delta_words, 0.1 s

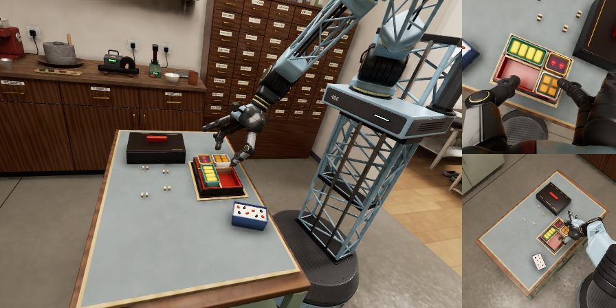R 49 391 709, -43 87 -25, -57 -5 82, 73, tips 0 -49 176, 30 124 157, 0 47 178, -30 120 161. Camera 497, 8 49 87, 99 -16 0

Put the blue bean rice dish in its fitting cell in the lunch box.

R right 5 up 6 near 16 tipnear 1 ccw 10 open 2t500499500i500500500m500501500r500505496
